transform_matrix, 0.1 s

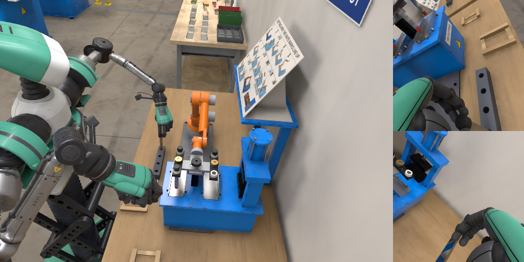R 400 -304 473, 1 0 -100, 98 20 1, 37, tips 15 21 124, 24 73 125, 7 73 126, -10 40 66, -21 39 60. L 346 308 149, -1 0 -100, -37 93 0, 14, tips 15 -31 124, 24 -61 126, 6 -60 125, -10 -40 64, -21 -39 58. Base. Camera 528 -671 1005, -1 77 -64, 100 6 6
right matrix: -0.201 0.980 0.008 0.400 0.980 0.201 -0.001 -0.304 -0.003 0.007 -1.000 0.473; gripper: 0.037; thumb: 0.015 0.021 0.124; index: 0.024 0.073 0.125; middle: 0.007 0.073 0.126; ring: -0.010 0.040 0.066; little: -0.021 0.039 0.060
left matrix: -0.927 -0.375 -0.010 0.346 -0.375 0.927 0.000 0.308 0.010 0.004 -1.000 0.149; gripper: 0.014; thumb: 0.015 -0.031 0.124; index: 0.024 -0.061 0.126; middle: 0.006 -0.060 0.125; ring: -0.010 -0.040 0.064; little: -0.021 -0.039 0.058
base: 0.000 0.000 0.000

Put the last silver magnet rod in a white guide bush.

right matrix: -0.201 0.980 0.008 0.399 0.980 0.201 -0.001 -0.305 -0.002 0.008 -1.000 0.473; thumb: 0.015 0.020 0.124; middle: 0.007 0.074 0.125; little: -0.021 0.039 0.059
left matrix: -0.914 -0.405 -0.010 0.357 -0.405 0.914 0.000 0.294 0.009 0.004 -1.000 0.195; gripper: 0.000; thumb: 0.017 -0.047 0.120; index: 0.023 -0.053 0.123; middle: 0.006 -0.054 0.123; ring: -0.010 -0.040 0.061; little: -0.020 -0.040 0.055
